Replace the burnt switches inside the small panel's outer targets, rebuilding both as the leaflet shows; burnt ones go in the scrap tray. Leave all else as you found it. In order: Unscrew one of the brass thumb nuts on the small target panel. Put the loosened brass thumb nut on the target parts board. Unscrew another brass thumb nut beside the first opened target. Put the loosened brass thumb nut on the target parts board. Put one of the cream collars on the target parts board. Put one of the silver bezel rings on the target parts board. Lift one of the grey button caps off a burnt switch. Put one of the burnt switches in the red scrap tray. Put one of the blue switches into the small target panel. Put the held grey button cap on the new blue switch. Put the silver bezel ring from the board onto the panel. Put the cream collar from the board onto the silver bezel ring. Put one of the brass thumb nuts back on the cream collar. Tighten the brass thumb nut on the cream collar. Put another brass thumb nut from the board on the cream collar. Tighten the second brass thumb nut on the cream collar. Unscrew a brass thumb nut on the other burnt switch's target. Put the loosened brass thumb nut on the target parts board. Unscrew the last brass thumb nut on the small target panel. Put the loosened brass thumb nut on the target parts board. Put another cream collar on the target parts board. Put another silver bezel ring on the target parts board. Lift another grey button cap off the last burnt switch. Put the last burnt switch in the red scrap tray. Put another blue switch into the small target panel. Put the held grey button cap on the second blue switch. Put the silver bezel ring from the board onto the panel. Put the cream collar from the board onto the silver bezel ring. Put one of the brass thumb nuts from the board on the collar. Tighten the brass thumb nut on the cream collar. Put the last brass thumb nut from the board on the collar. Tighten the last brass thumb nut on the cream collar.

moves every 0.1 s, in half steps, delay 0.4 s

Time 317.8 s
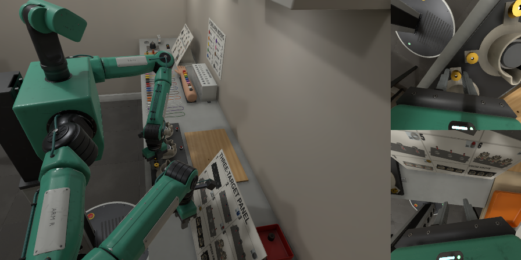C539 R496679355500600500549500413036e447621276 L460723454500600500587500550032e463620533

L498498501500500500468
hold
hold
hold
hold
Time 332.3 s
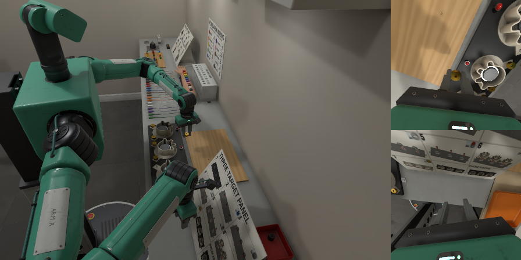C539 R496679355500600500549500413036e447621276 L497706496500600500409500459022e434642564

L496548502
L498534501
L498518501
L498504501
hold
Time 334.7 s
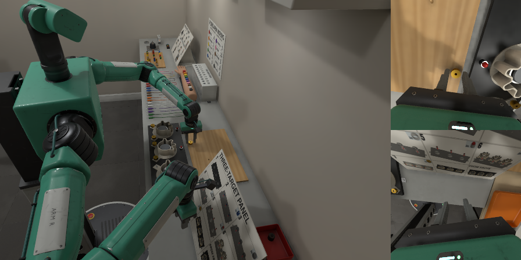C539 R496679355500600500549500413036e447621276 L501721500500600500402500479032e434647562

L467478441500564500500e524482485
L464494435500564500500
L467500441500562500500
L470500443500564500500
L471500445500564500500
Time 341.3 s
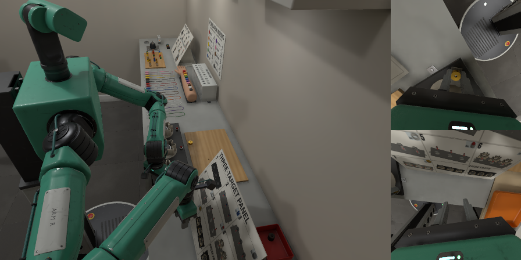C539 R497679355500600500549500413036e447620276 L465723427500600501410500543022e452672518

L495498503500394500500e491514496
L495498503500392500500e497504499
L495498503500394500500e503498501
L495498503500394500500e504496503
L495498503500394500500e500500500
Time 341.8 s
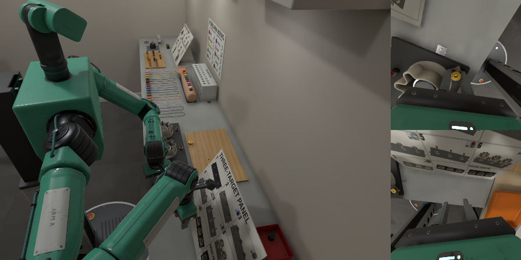C539 R496679354500600500549500413036e447620276 L466723427500600500414500449022e443684515

L496498502500392500500e497502499
L496498502500392500500e497504499
L496498502500394500500e496506497
L496498500500394500500e498504496
L496498500500394500500e502498499
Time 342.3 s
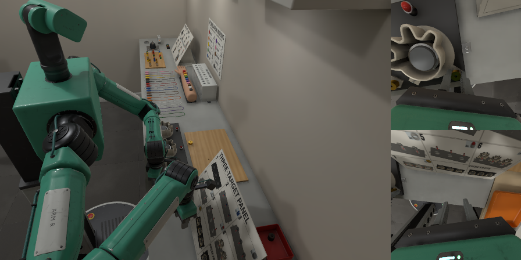C539 R497679355500600500549500413036e447621276 L466723427500600500504500400022e442684515

L496498500500400500500e495508494
L496500500500438500500e489512492
L496500500500478500500
hold
hold
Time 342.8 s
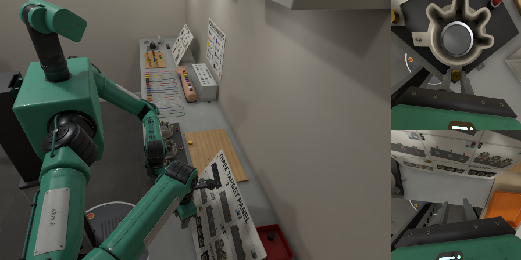C539 R496679355500600500549500413036e447621276 L466723427500600500581500441022e442685515

L496500500500500500514
L496500500500500500510
hold
L498498501
hold
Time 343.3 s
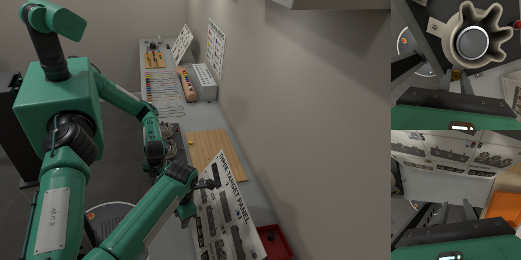C539 R496679355500600500549500413036e447621276 L466723427500600500594500465022e440686514

hold
L498498501500544500500
L498496501500588500500
L499498503499606498500e545446517
L498498501500606500500e542446516
L496498502500604500500e539448509
L496498500500606500500e535448507
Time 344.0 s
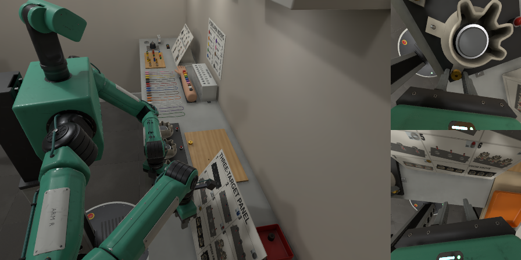C539 R496679355500600500549500413036e447621276 L465723426500600500589500454032e442685515

L496498502500606500500e532450506
L498498501498606501500e531450504
L498498501498606501500e530450500
L498498501500606500500
L498498501500606500500
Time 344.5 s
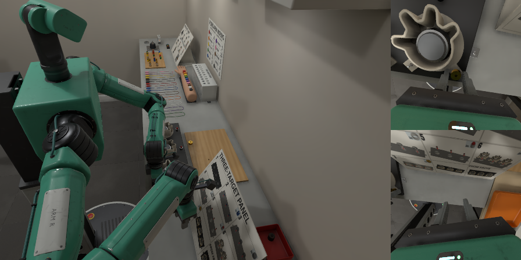C539 R496679355500600500549500413036e447621276 L465723426500600500512500401032e452671518

L498498501500606500500
L498498501500606500500
L498498501500606500500e522452491
L498498501500606500500e522452491
L498496501500606500500e520454490
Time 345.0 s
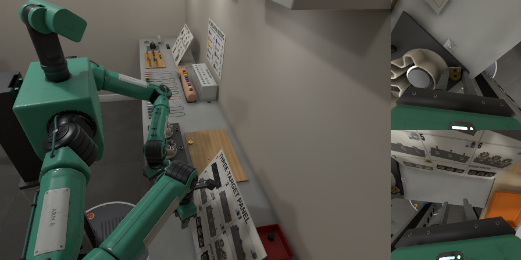C539 R496679355500600500549500413036e447621276 L465723427500600500424500435032e460658519

L496496502500606500500e517458489
L496496502500604500500e515460490
L496500502500606500500e514462488
L498498501500606500500
L498498501500606500500
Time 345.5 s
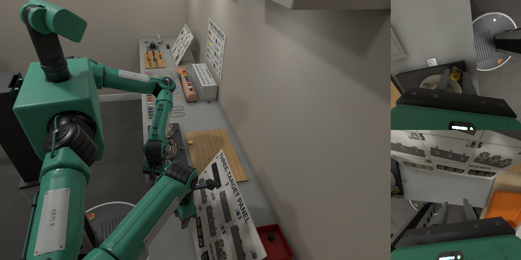C539 R496679355500600500549500413036e447621276 L465723427500600500404500528032e465646517

L499498503500606500500
L498498501500606500500
L498498501498604501500
L498498501498606501500e508464485
L498498501500606500500
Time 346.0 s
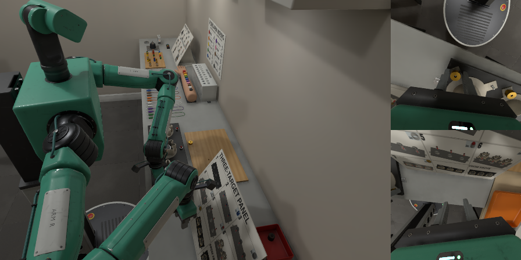C539 R496679355500600500549500413036e447621276 L465723427500600501469499595032e469636514

L498498501499604498500
L498500501500598500500
L498498501500564500500
hold
hold
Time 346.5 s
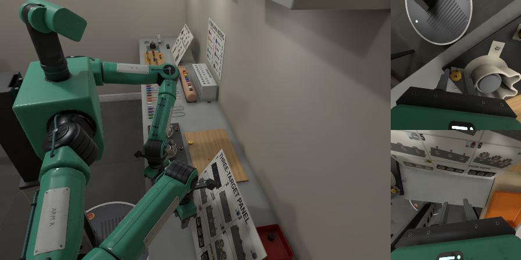C539 R496679355500600500549500413036e447620276 L465723427500600500562500578032e471627509

hold
L498498501500500500468
hold
hold
hold
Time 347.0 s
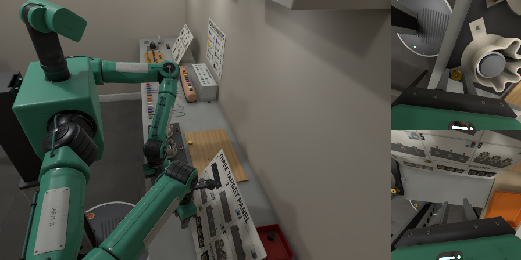C539 R496679355500600500549500413036e447620276 L465723427500600500591500541032e472623508

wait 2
L497498499500456500500
L497498499500412500500
L496498500499394498500e495526516
L496498500499394498500e494526514
L496498500500392500500e494530514
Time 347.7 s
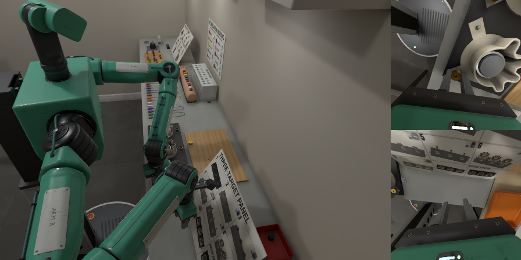C539 R496679355500600500549500413036e447620276 L465723427500600501590500544022e472623508

L496498500500394500500
L496498500500394500500
L496498502500394500500
L496500502500392500500
L498498501500392500500
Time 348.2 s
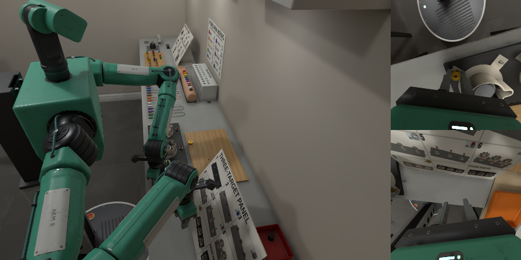C539 R496679355500600500549500413036e447621276 L465723427500600500515500599022e470630511

L498498501500394500500
L498498501500392500500e485536510
L496498502500392500500e485534510
L496498502500394500500
L496498502500396500500
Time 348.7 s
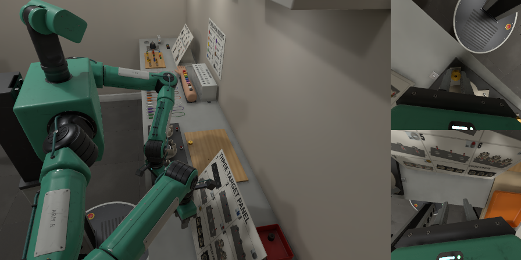C539 R496679355500600500549500413036e447621276 L465723427500600500426500568022e467640515

L496498500500396500500
L496498502500394500500
L495498503500394500500e479542504
L495498503500396500500e479542504
L495498503500394500500e476546501
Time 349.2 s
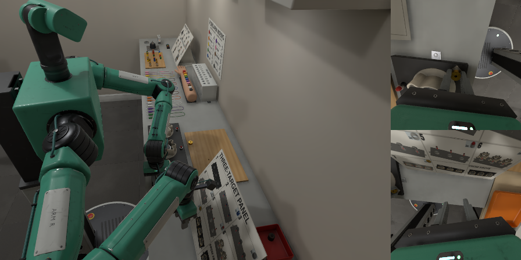C539 R496679355500600500549500413036e447621276 L466723426500600500403500476022e463651518

L494498501500394500500e472548499
L494498501500394500500e471548497
L494498501500394500500e470550495
L496498500500394500500e469552492
L496498500500396500500e465550489
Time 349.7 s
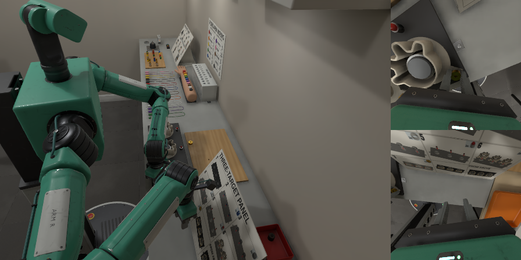C539 R497679355500600500549500413036e447621276 L466723427500600500467500406022e457663519

L496498500500394500500e464552487
L496498500500394500500e462552484
L496498500500402500500e464548483
L496498500500438500500
hold
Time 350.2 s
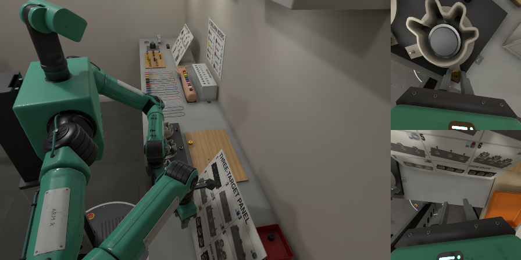C539 R496679355500600500549500413036e447621276 L466723427500600500560500420022e449676518

L496498500500498500500
hold
L496498500500500500514
L496498500500502500510
L497498499
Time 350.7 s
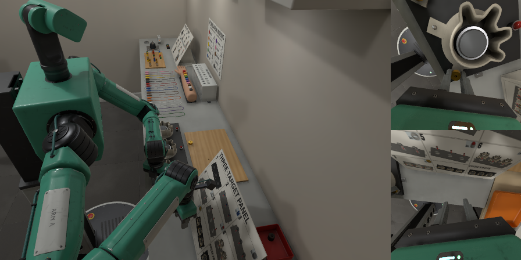C539 R496679355500600500549500413036e447621276 L466723427500600500594500465022e442685515

hold
hold
hold
L498498501500542500500
L496498502500586500500
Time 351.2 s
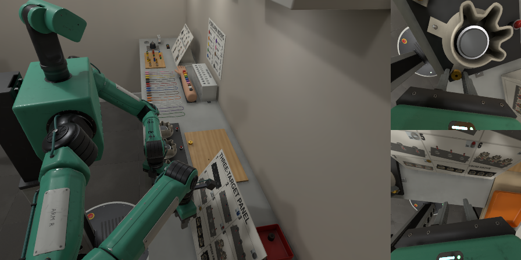C539 R496679355500600500549500413036e447621276 L465723427500600500594500465032e442685515

L496500502500604500500e541446517
L496500502498606501500e541444515
L498498501498604501500e537446510
L498498501500606500500e535448507
L498498501500606500500
L498498501500606500500
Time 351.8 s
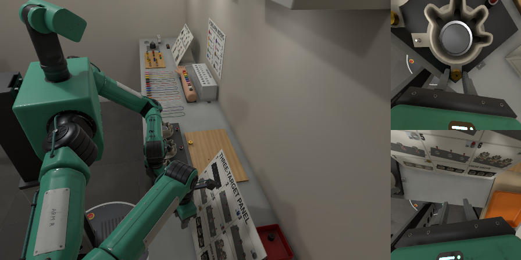C539 R496679355500600500549500413036e447621276 L465723427500600500564500424032e447678517

L498498501500606500500
L497498499500606500500
L497498499500606500500e527450495
L498498501500608500500e527448495
L499498503500606500500e522452495
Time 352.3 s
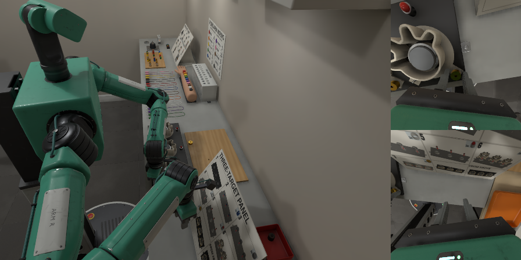C539 R496679355500600500549500413036e447621276 L465723427500600500473500404032e456665519

L499498503501606502500e519456493
L498496501500606500500e520456490
L498498501500606500500e520458490
L496498502500606500500e517460489
L498496501500606500500e514460488
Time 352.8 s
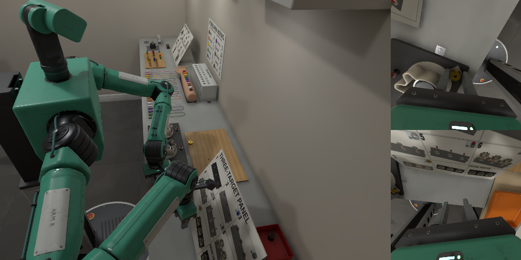C539 R496679355500600500549500413036e447621276 L465723427500600500405500469032e463652518

L497496499500604500500e511462487
L496498502500606500500e511464487
L498498501500606500500e511464487
L500500500500606500500e511466486
L498498501500606500500e510466484
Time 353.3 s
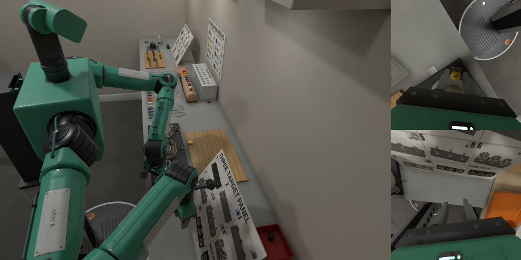C539 R496679355500600500549500413036e447621276 L465723427500600500428500569032e468639515

L496498502500604500500e509470486
L496498502500606500500e507470487
L498498501498606501500e506470486
L498498501500606500500
L498500501500598500500
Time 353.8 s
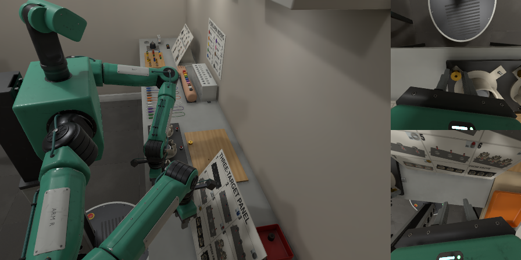C539 R496679355500600500549500413036e447621276 L465723427500600500518500598032e471629511

L498498501500562500500
L499498503500522500500
L498498501
hold
hold
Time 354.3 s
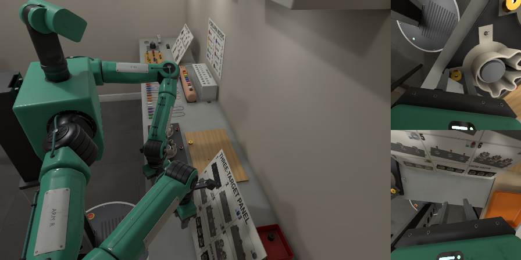C539 R496679355500600500549500413036e447621276 L465723427500600500586500550032e472623508

hold
L498498501500500500468
hold
hold
hold
hold
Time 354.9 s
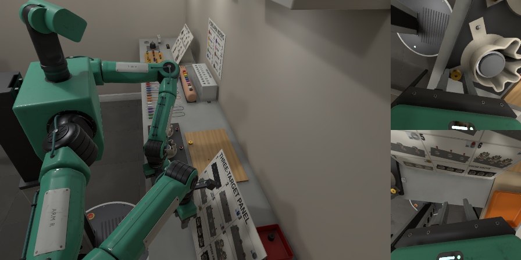C539 R496679355500600500549500413036e447621276 L465723427500600500591500542032e472623507

hold
L496498502500458500500
L496498502500414500500
L496498502500396500500
L496498502500394500500
L496498502500394500500e494526510
L496498502500394500500
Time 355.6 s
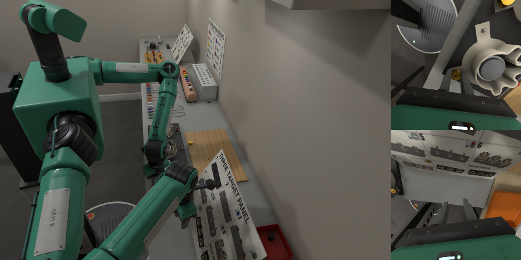C539 R496679355500600500549500413036e447621276 L466723427500600500580500560022e472624508

L496498500500394500500
L496498500500396500500
L496498500500394500500
L496498500500394500500
L496498500500394500500
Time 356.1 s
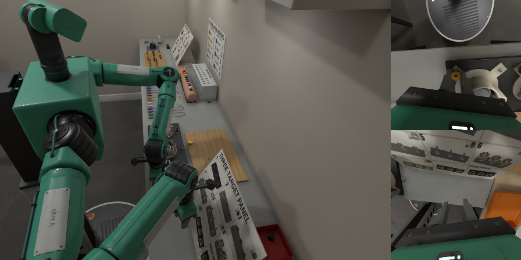C539 R496679355500600500549500413036e447621276 L466723427500600500495500600022e470631512

L496498500500394500500e490534507
L496498500500396500500e489532506
L496496500500394500500
L496496500500394500500
L496496500500394500500
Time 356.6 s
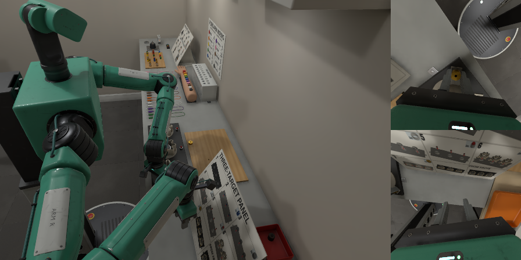C539 R496679355500600500549500413036e447621276 L466723427500600500414500551022e467642516

L497496499500394500500
L497496499500396500500
L496496500500394500500e480540501
L496496500500394500500
L496496500500396500500
